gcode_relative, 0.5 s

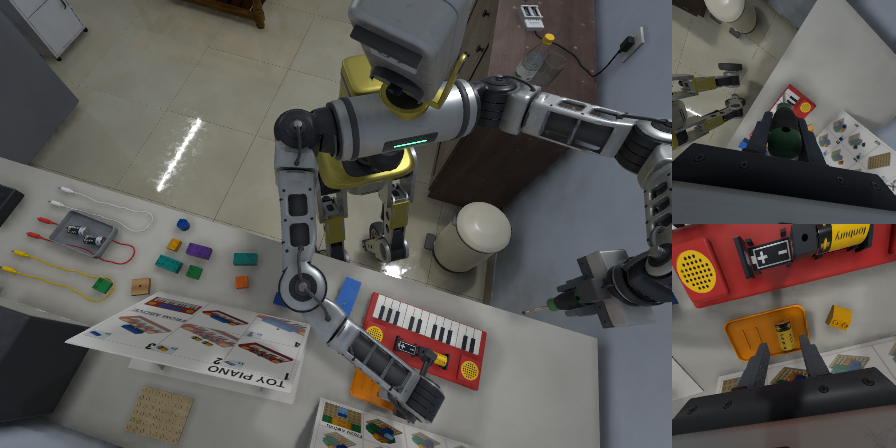R 572 -121 68, 0 0 -100, 56 83 0, 42. L 488 177 352, 0 0 -100, 98 -18 0, 33. Base. Camera 478 -294 937, -37 16 -92, 27 96 6

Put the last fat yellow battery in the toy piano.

T1 G91 G1 X0.3 Y-0.4 Z-22.2
T2 G91 G1 X0.0 Y0.0 Z0.0 A0.0 B0.0 C0.0 S22.6
